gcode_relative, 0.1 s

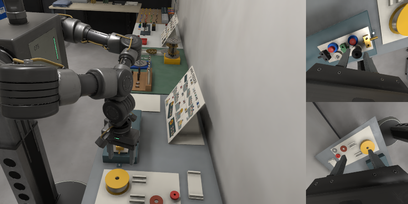R 485 -301 1113, 0 0 -100, -97 24 0, 66. L 407 -28 962, 0 0 -100, -50 -87 0, 40. Camera 613 -855 1705, -5 84 -54, 100 8 4

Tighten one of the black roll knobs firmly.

T2 G91 G1 X0.0 Y0.0 Z0.0 A0.0 B0.0 C0.0 S36.1
